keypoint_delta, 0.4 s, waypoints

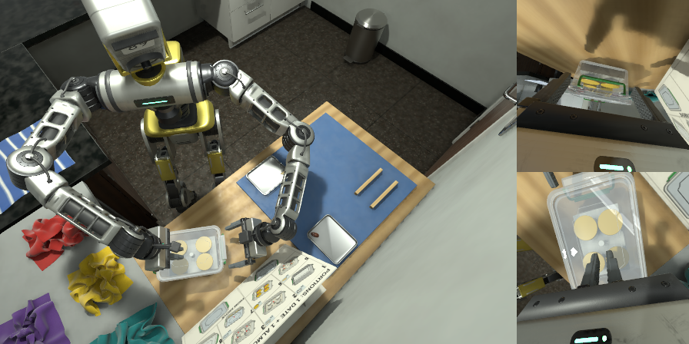R -250 867 163, 34 94 5, 16 -1 -99, 14. L -94 898 190, -76 65 -11, 15 -1 -99, 110. Base. Camera 960, -1 89 45, 100 1 0

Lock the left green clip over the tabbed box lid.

R500506500500499500500500500 L497504498 B500500500
